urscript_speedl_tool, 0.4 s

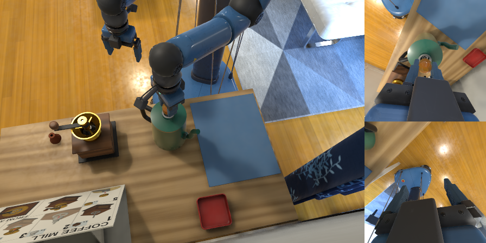R -183 771 614, 0 100 0, -96 0 28, 94. L -24 715 376, 0 100 0, 55 0 -83, 33. Base. Camera 1739, 2 91 42, 100 -2 0

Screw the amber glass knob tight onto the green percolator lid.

speedl(in_tool([0.000, 0.000, 0.000, 0.00, 0.00, 0.00]), a=5) # right
rq_move(0) # right
speedl(in_tool([0.001, -0.002, 0.020, 0.00, 0.00, 0.00]), a=5) # left
rq_move(255) # left
set_base([0.000, 0.000, 0.000])
